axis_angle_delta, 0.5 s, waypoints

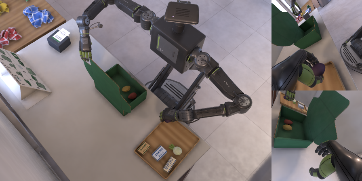R 412 -370 953, 6 6 -100, 62 78 8, 51, tips 15 14 124, 21 80 125, 4 80 125, -13 81 122, -28 82 110. L 332 261 855, 0 0 -100, -20 98 0, 35, tips 16 -20 124, 21 -70 125, 4 -71 126, -13 -65 121, -28 -66 109. Base. Camera 1019 652 2506, -36 -35 -87, -72 70 1

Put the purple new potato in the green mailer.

right position: 0.1 -0.1 -0.1; gripper: 5.1; thumb: 0.0 0.0 0.0; index: 0.0 0.0 0.0; middle: 0.0 -0.1 0.0; ring: 0.0 0.0 0.0; little: 0.0 0.0 0.0
left position: 0.7 -16.2 6.6; rotation: 0.00 -0.02 -1.00 5.2; gripper: 2.0; thumb: 0.0 -1.8 -0.4; index: 0.0 1.0 -0.2; middle: 0.0 0.5 -0.2; ring: 0.0 0.2 -0.1; little: 0.0 0.0 0.0
base: 0.0 0.0 0.0
